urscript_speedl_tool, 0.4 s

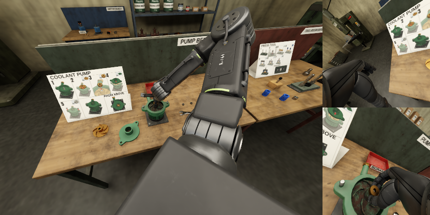R -33 466 462, -15 99 1, 7 0 100, 20, tips 12 22 104, 20 54 105, 5 55 105, -8 34 53, -18 33 48. L -476 293 121, 0 100 0, 83 0 -56, 81, tips 13 10 103, 18 -89 104, 3 -90 105, -11 -90 102, -24 -88 86. Base. Head -56 48. Camera 598, 0 74 67, 100 0 0

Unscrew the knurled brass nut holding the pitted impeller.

speedl(in_tool([0.006, 0.000, -0.001, 0.17, -0.20, -1.95]), a=5) # right
rq_move(239) # right
set_thumb([0.001, 0.014, -0.003]) # right
set_index([-0.001, -0.003, -0.001]) # right
set_middle([-0.001, -0.003, -0.001]) # right
set_ring([0.000, 0.000, -0.006]) # right
set_little([0.000, 0.001, -0.007]) # right
speedl(in_tool([0.000, 0.001, 0.000, 0.00, 0.00, 0.00]), a=5) # left
rq_move(0) # left
set_thumb([0.000, 0.000, 0.000]) # left
set_index([0.000, 0.000, 0.000]) # left
set_middle([0.000, 0.000, 0.000]) # left
set_ring([0.000, 0.000, 0.000]) # left
set_little([0.000, 0.000, 0.000]) # left
set_base([0.000, 0.000, 0.000])
set_head([0.00, 0.00])
